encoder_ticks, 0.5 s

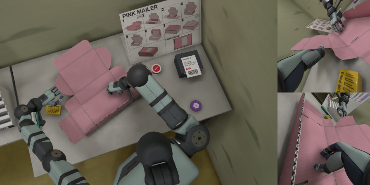R joints 117 -6 -19 105 -45 15 -45, 494 -158 816, 0 -1 -100, 71 70 0, 33, tips 12 17 105, 17 62 106, 4 63 106, -10 63 102. L joints 78 10 48 15 -24 -66 -76, 651 92 859, 5 -30 -95, -16 94 -30, 34, tips 43 -73 64, 20 -110 92, 2 -129 86, -15 -119 85. Torso joints 714. Base. Camera 75 55 2143, 24 -22 -95, -66 -75 0
3375,1981,1834,3245,1534,2216,1541,33,12,17,105,17,62,106,4,63,106,-10,63,102,2937,2158,2591,2217,1770,1293,1183,34,43,-73,64,20,-110,92,2,-129,86,-15,-119,85,714,0,0,2048

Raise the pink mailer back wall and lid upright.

3356,1976,1836,3234,1550,2210,1549,34,13,18,105,19,65,106,3,62,106,-10,62,102,2990,2179,2580,2288,1796,1235,1129,37,43,-73,64,24,-115,88,11,-134,78,-15,-119,85,714,0,0,2048
